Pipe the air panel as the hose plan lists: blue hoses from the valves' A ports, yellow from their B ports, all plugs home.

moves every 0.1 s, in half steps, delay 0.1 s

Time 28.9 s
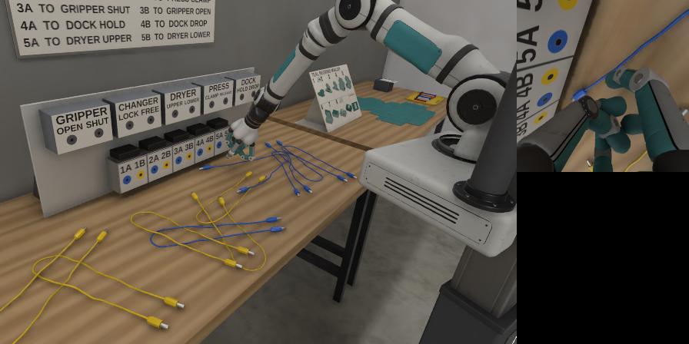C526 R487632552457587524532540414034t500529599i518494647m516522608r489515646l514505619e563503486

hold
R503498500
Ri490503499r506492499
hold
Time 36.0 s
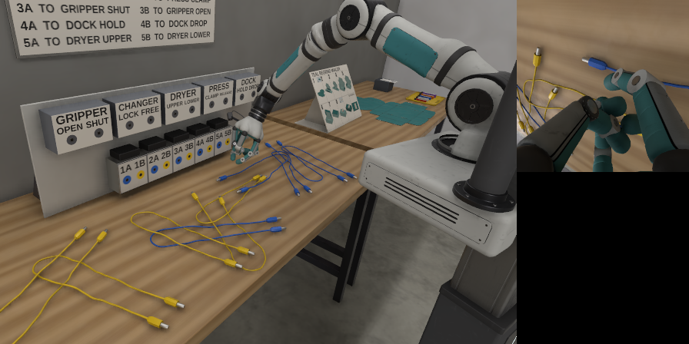C526 R492632534462587468592540500032t500529599i515495646m516522608r490513647l514505619e566511493

hold
hold
hold
R491506495500496500500
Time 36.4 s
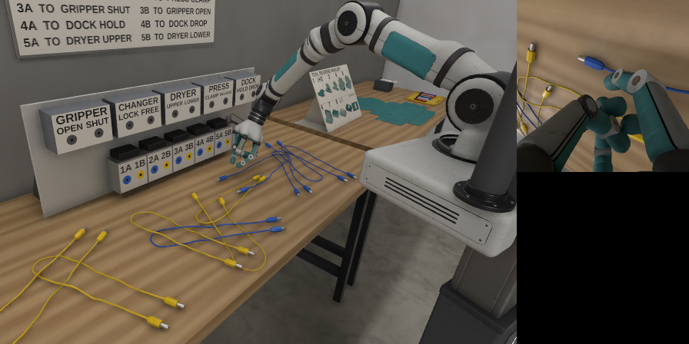C526 R492632534462587467592540501032t500529599i515495646m516522608r490513647l514505618e566512493

R480514486500492500500
R473520479500490500500
R471520478500488500500
R477520480499488502500
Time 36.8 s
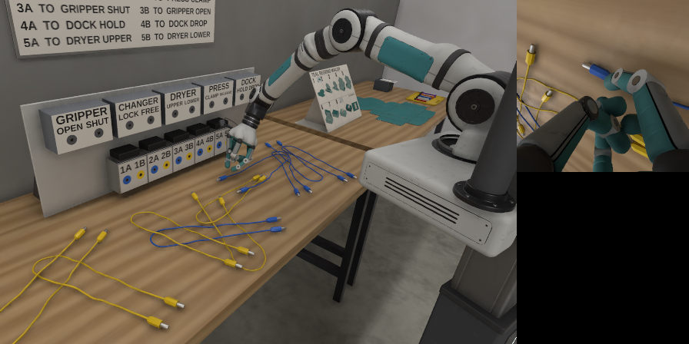C526 R487636530465587465591540507032t500529598i515495646m516522608r490513647l514505619e562518492

R483518486500490503500
R489518491
R495518493
R498518496
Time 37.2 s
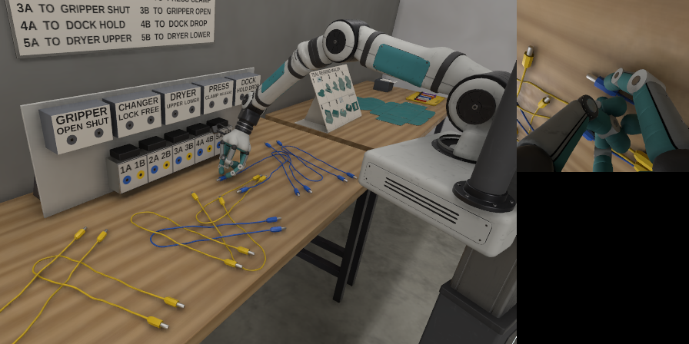C526 R484641528466587463591541511032t500529599i515495646m516522608r490513647l514505618e560523492

R500514497500500500500
R501506498
Ri501500500
Ri502499501r500502500
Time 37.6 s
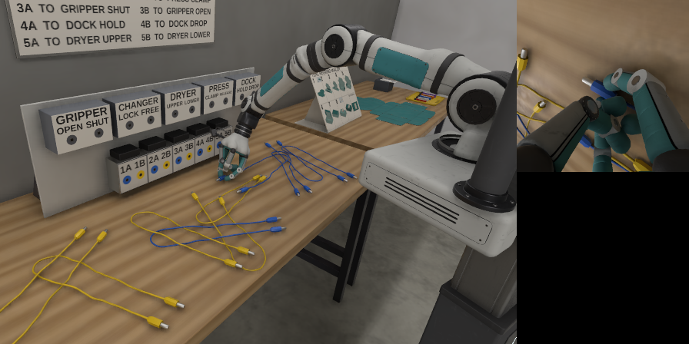C526 R483643528466587463591540512032t500529598i514495646m516522608r490512646l514505619e559525492

Ri503499501r501503500
Ri491503499r508493498
Ri484506492r511487492
Ri485506492
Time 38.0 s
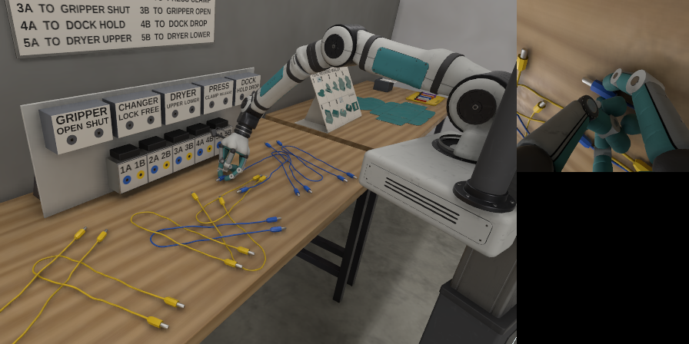C526 R483643528466587463591540512030t500529599i512495647m516522608r492510647l514505619e559525492

Ri488507491r509490492
Ri489508492r510492493
hold
hold
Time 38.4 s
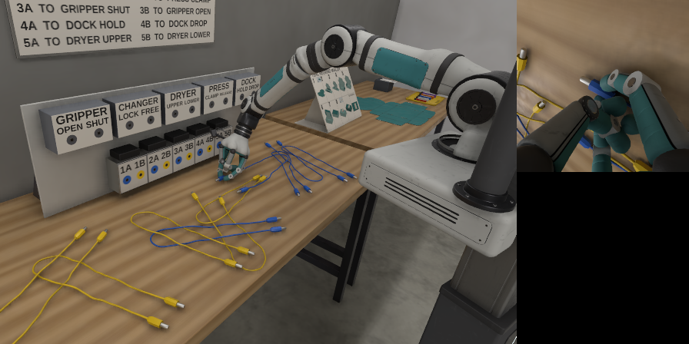C526 R483643527466587463591540512030t500529599i511494646m516522608r491509646l514505619e559525492

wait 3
Ri482508487r513485487
hold
R503498500
Ri484510488r514487488
Rr515488488
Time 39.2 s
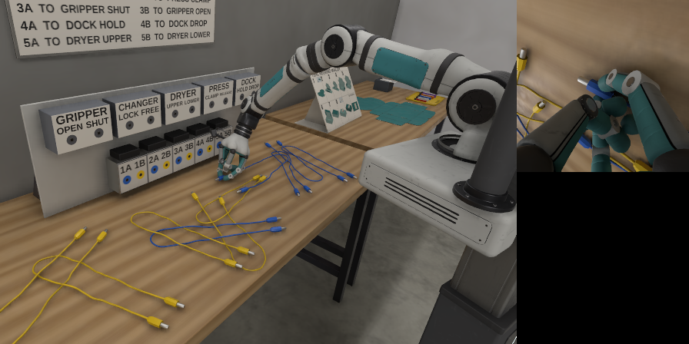C526 R483643527466587463591540512029t500529599i509492645m516522608r490507645l514505618e559525492

hold
hold
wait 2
R503496500
R503494500
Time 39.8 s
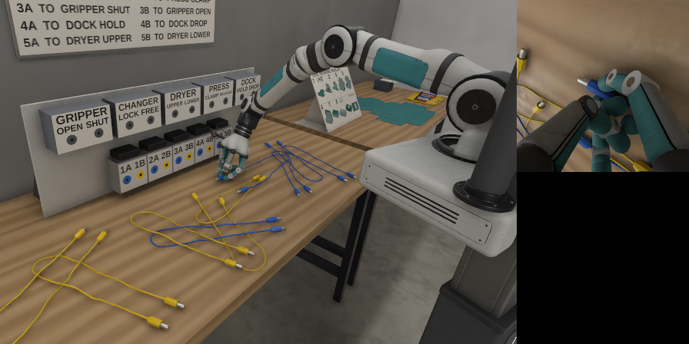C526 R483643528466587463591540512029t500529599i509492645m516522608r490507645l514505619e559525492

R503492500
R503488500
R504472498
R503454497500504500500
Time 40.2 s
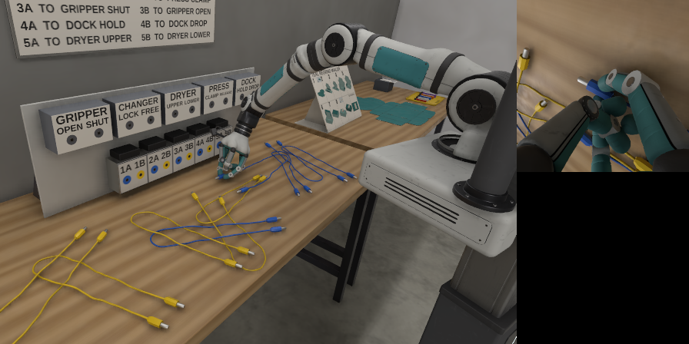C526 R483640527466587463591540511029t500529598i509492645m516522608r490507645l514505619e560523492

R498438496497522497500
R495436493493540496500
R492448491491548498500
R491466489493546496500
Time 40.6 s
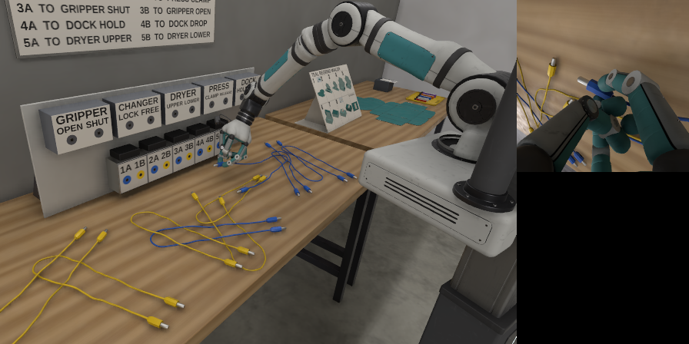C526 R482628526459586469591539486029t500529599i509492645m516522608r490507645l514505619e562509489

R494484492494528498500
hold
R503498500500500500500
hold
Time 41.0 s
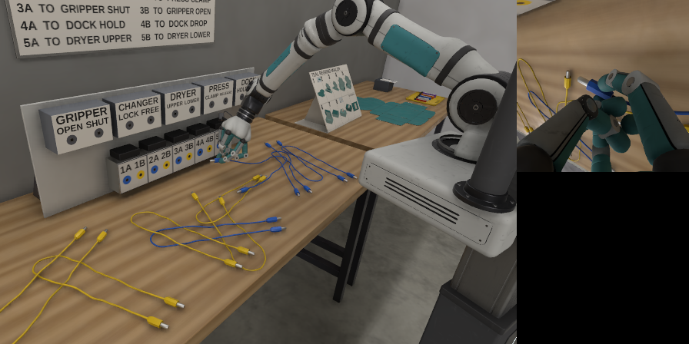C526 R480626526456586472589537474029t500529599i509492645m516522608r490507645l514505619e562506487

hold
hold
R503498500
hold
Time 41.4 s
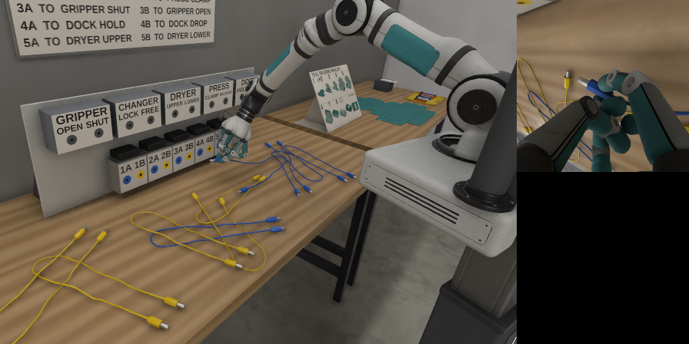C526 R480626526456586473589537474029t500529599i509492645m516522608r490507645l514505619e562506487

R497494495497516500500
R486486488493540499500
R474482481489558498500
R468486473484570497500
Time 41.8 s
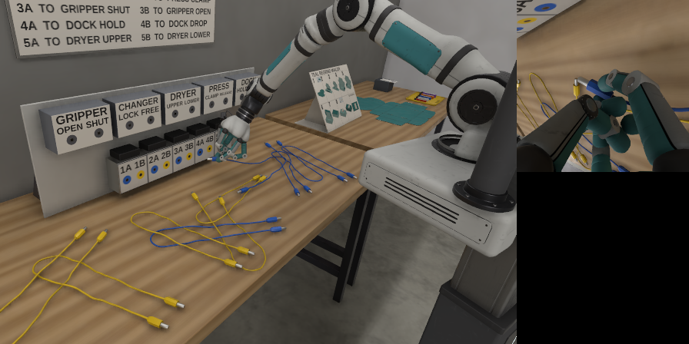C526 R477624524451585480579534450029t500528599i509492645m516522608r490507645l514505618e562501484

R459494471483574498500
R451500471484576500500
R446508477485574503500
R442514487484572507500
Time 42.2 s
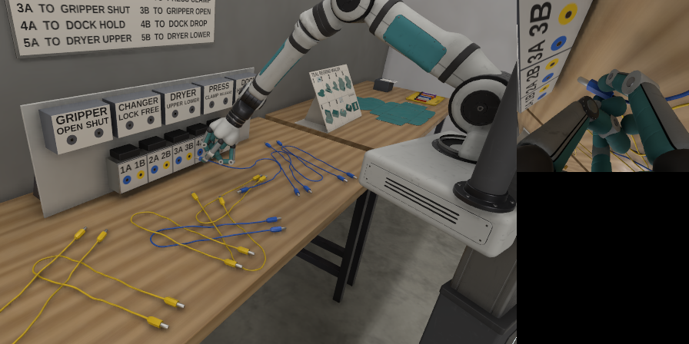C526 R466625518445584500538525411029t500529598i509492645m516522608r491507645l514505619e556498476

R448522503489554507500
R456524515495524503500
R472516518499506502500
R492506509
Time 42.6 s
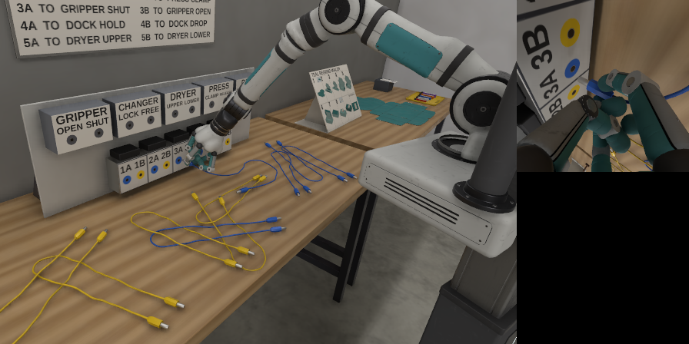C526 R455630521444583509514520403029t500528599i509492645m516522608r491507645l514505618e551506474

hold
hold
hold
hold
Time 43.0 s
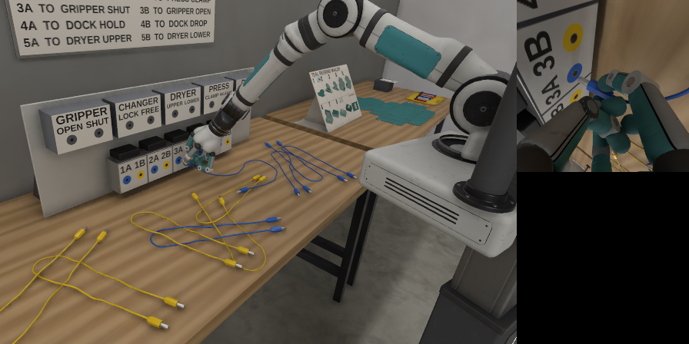C526 R455630521444582509514520403029t500529598i509492645m516522608r491507645l514505619e551506474

hold
hold
hold
R501498498
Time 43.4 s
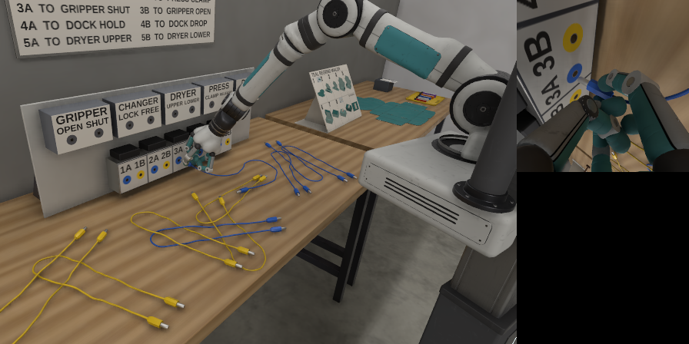C526 R455630521444582509515520403029t500529599i509492645m516522608r491507645l514505618e551506474

R497498500497498497500
R496500502495498493500
R496500502495498493500
R496498502497498495500
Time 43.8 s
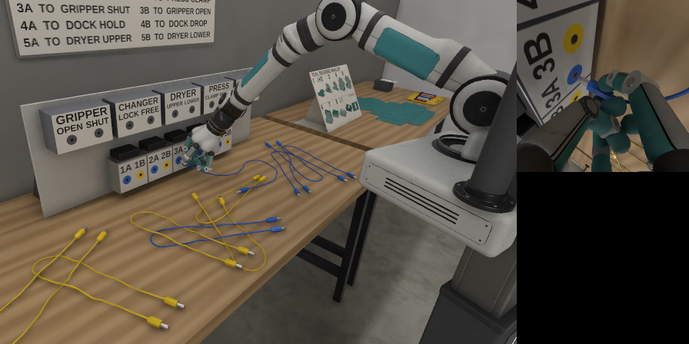C526 R454630521447585505517516403029t500529598i509492645m516522608r491507645l514505619e550509475

R499498502
R497498503497498497500
R496496505
R495496506
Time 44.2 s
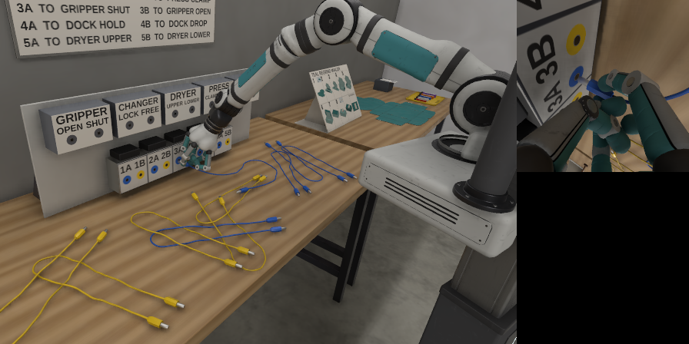C526 R453630522449586503518515403029t500529599i510492645m516522608r491507645l514505619e550511475

R497498503
hold
hold
R504496498
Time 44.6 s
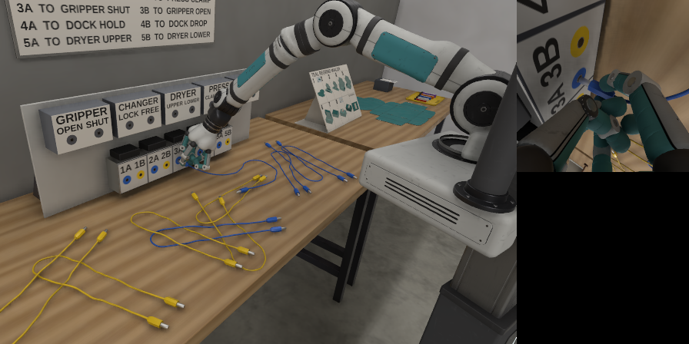C526 R452631522449586503518514403029t500529599i510493645m516522608r492508645l514505619e550512476

R508496497
R508496499
R507496501
R504496501
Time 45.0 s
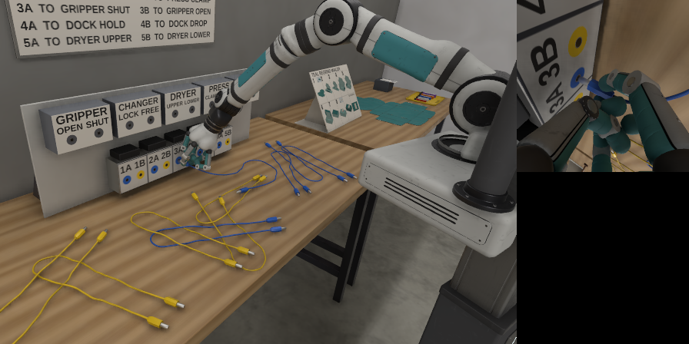C526 R453630522449586503518515403029t500529599i510493645m516522608r491508645l514505619e550510476

R500496503
R497496503
R497498503
hold
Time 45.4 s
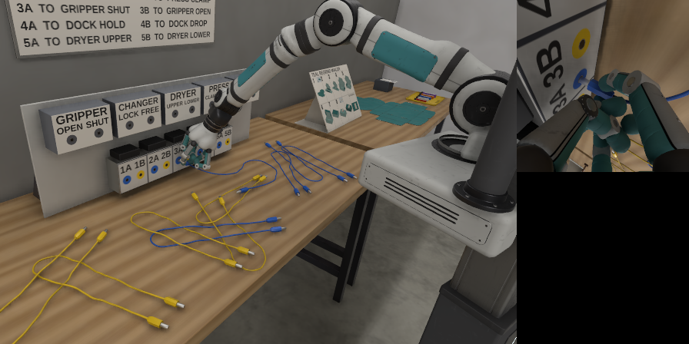C526 R453630523449586503518515403029t500528599i510493645m516522608r491508645l514505618e550511476

hold
R503496500
hold
Ri491507496r509492494
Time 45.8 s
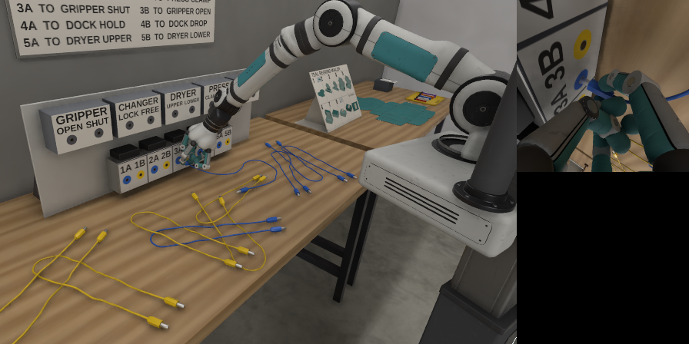C526 R452630523449586503518515403029t500529598i510493645m516522608r491508645l514505619e550511476

Ri482510487r514486487
hold
hold
hold
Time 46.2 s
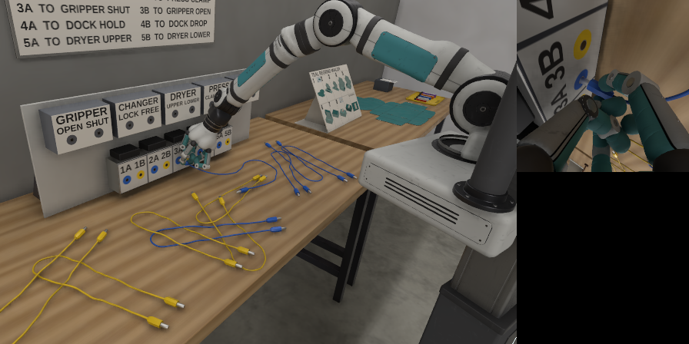C526 R453630523449586503518515403029t500529599i510492645m516522608r490507645l514505618e550511476

Ri483510487
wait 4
R493496508500502500500
R485494514500504500500
R487494512
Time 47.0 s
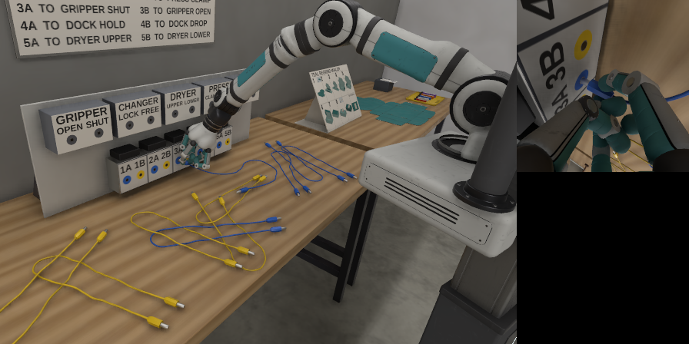C526 R452630524449586504517514403029t500529599i511494646m516522608r492508645l514505619e549513476

R489494509
hold
R496498505
R502500501
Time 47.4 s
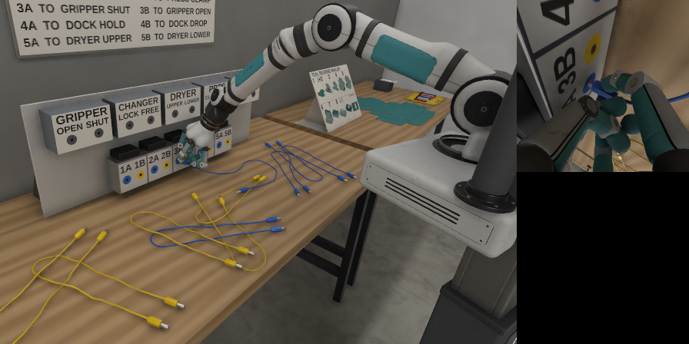C526 R450630525450586504517514402030t500529598i512496646m516522608r493510646l514505619e549514476

R505500497
R505498497
hold
hold
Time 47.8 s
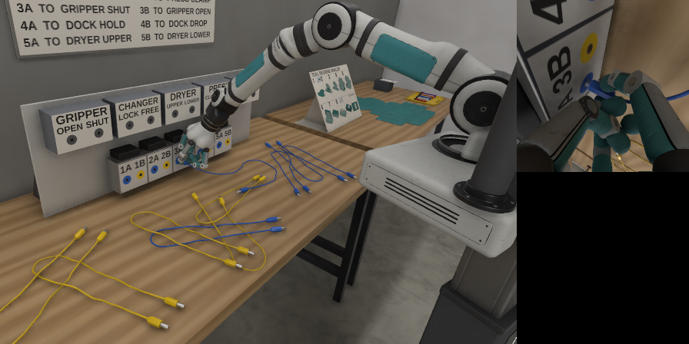C526 R451630524449586504516514402029t500529599i510493645m516522608r491508645l514505619e549513476

Ri499501497r502499496
Ri509497500r494508500
Ri510497500
R503498500i510497500r494508500
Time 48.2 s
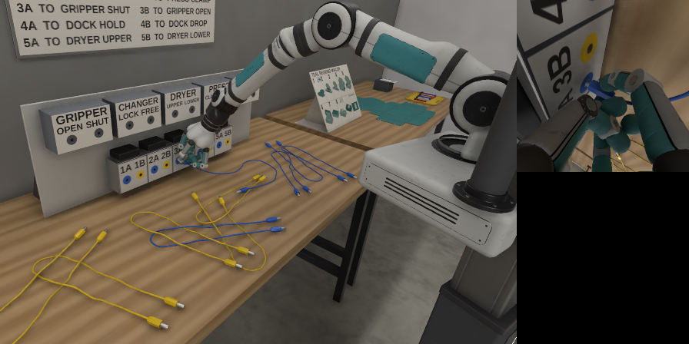C526 R451630524449586504516515402032t500529599i514492644m516522608r489511644l514505618e549513476

Ri506499501r497506501
Ri501502501r500502501
Ri499503502r502500502
Ri498503501
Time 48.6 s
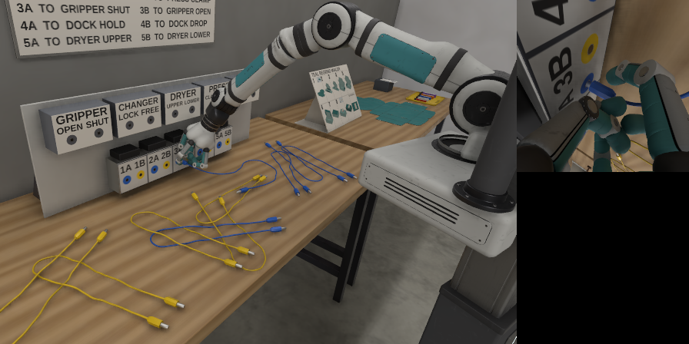C526 R451630524449586504516515402037t500529599i521492646m516522608r486518646l514505619e549513476

Rr502499501
hold
hold
R511498491503500505500
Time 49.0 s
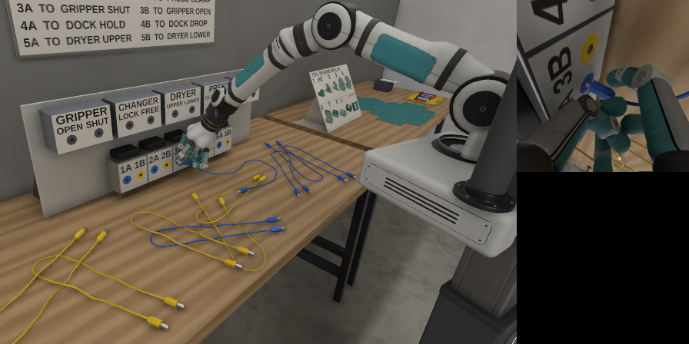C526 R451630524449586504516515402035t500528599i520494646m516522608r488517647l514505618e549513476

R519500484506500508500
R521502481506500508500
R519502484505502507500
R512502492
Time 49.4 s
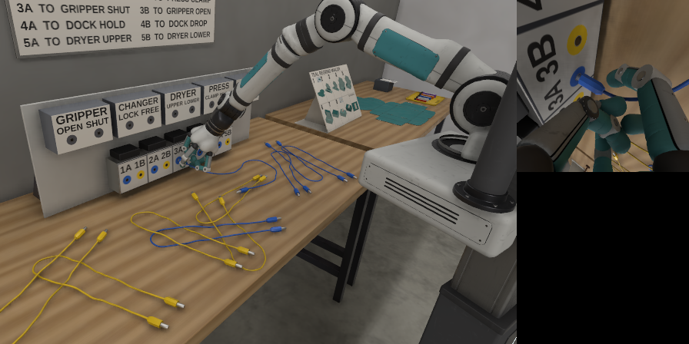C526 R455631521444583508515520403035t500529599i520494646m516522608r488517647l514505619e550508474

R507498498502500501500
hold
hold
Ri490503500r506492500
Ri487504497r508489496
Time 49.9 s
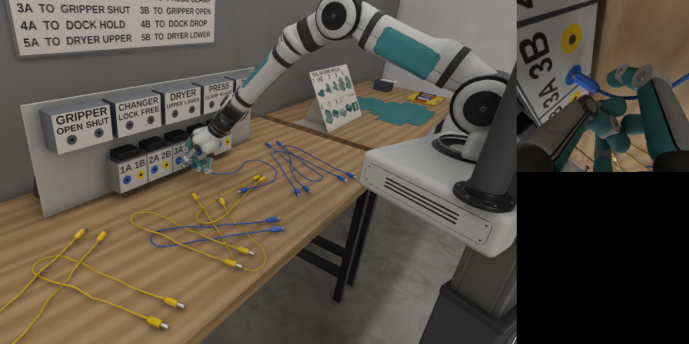C526 R455631521444582509515520403035t500528599i519494646m516522608r488517647l514505618e550508474

Ri486505495r509488494
Ri484505492r510486491
hold
hold
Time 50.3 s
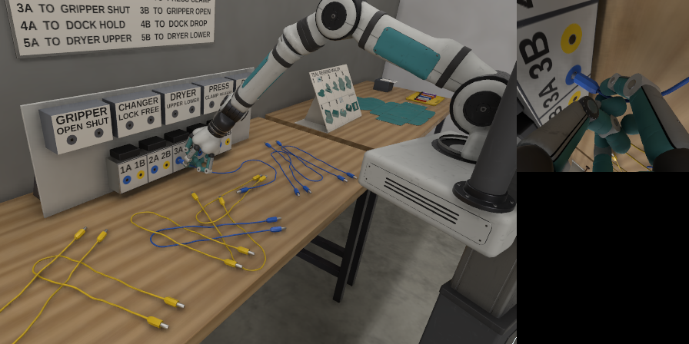C526 R455631521444583509515520403027t500529599i507496645m516522608r494506644l514505619e550508474

hold
R501498498
hold
hold
hold
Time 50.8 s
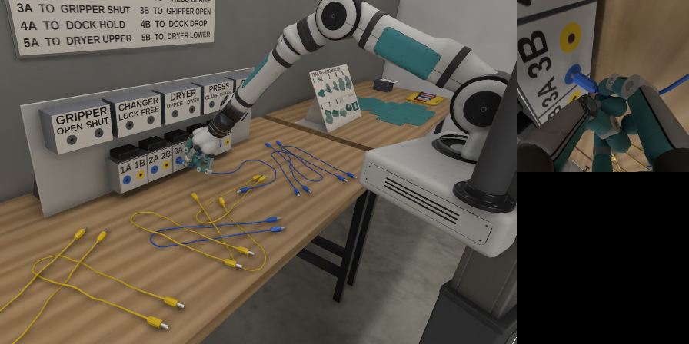C526 R455631521444582509515520403027t500528599i507496645m516522608r494506644l514505618e550508474

R495496506
R490496512
R488494514
R485494514
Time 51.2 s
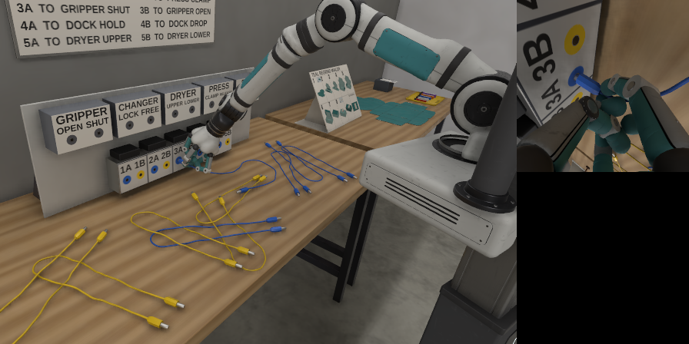C526 R453631522444583508515520403028t500529598i509499645m516522608r496509645l514505619e550509475

R481492516i482503488r507486491
R480492517i479501486r507482488
R484490518
R484490518
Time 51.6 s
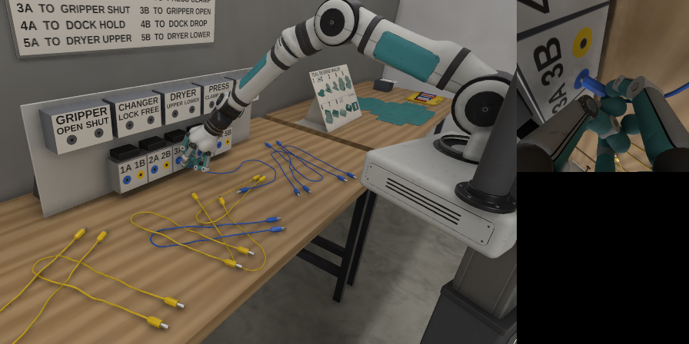C526 R452630523445583508515519403029t500528599i511501645m516522608r498511645l514505618e550511475

R486494517
hold
R490496512
hold
R496498505
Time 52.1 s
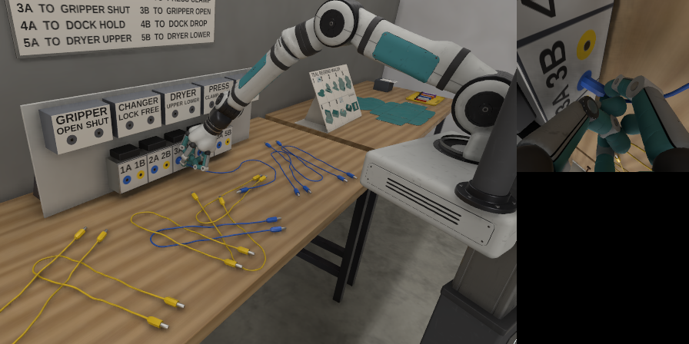C526 R451631523445583508515519403029t500529598i511502645m516522608r498511645l514505619e549512475

R504498498
R508498497
R510498495i480503487
R507496498i481504487
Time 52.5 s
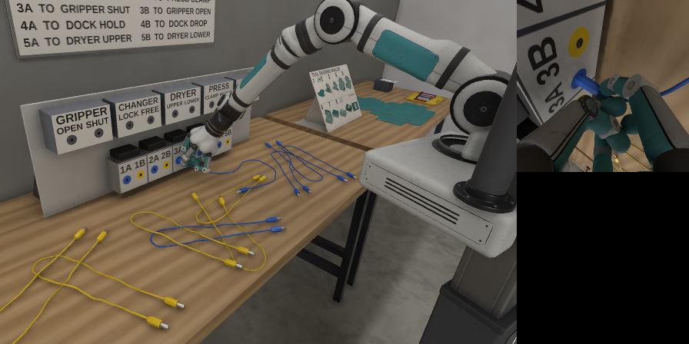C526 R453631522444583508515520403027t500529599i507496644m516522608r494506644l514505618e550509475

hold
hold
Ri509500503r497508503
hold
hold
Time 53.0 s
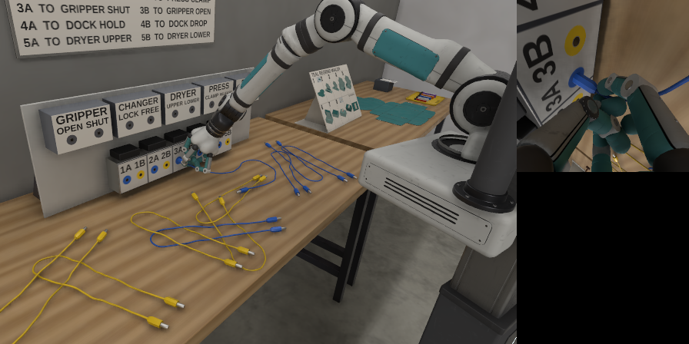C526 R453631522444583509515520403028t500529598i509496645m516522608r493507645l514505619e550509475

hold
hold
Rr500501500
hold
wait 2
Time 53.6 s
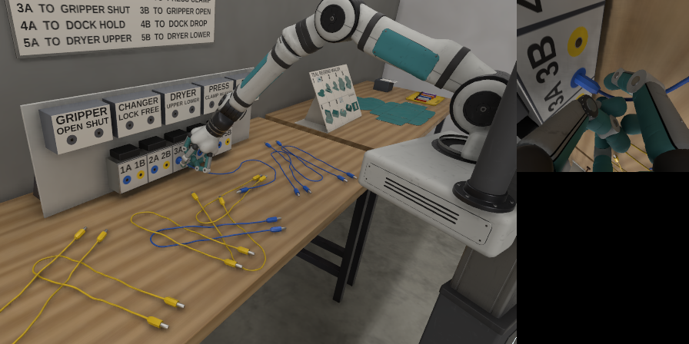C526 R453631522444582509515520403032t500529599i515495647m516522608r490513647l514505619e550509475

R520484486
R535470472
R539464460500504500500
R539470452501508498500
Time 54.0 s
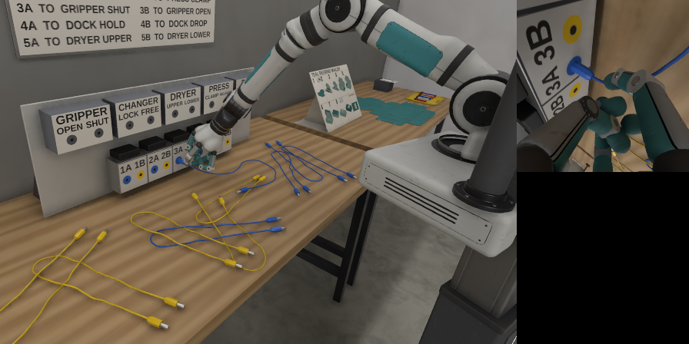C526 R459626517444582510513520403032t500529599i515495647m516522608r490513647l514505619e553500472

R534476445504512495500
R529482441508518494500
R524488439509520492500
R518494439509520492500
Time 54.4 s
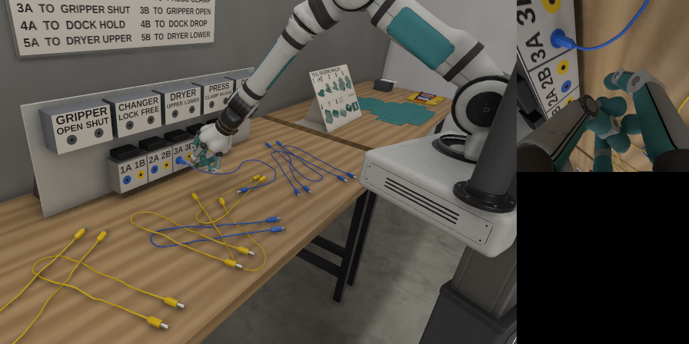C526 R464622505449584520502525403032t500528599i515495647m516522608r490513647l514505618e554490462

R514498444511520491500
R516502445512520489500
R515504442510518488500
R515508439509516487500
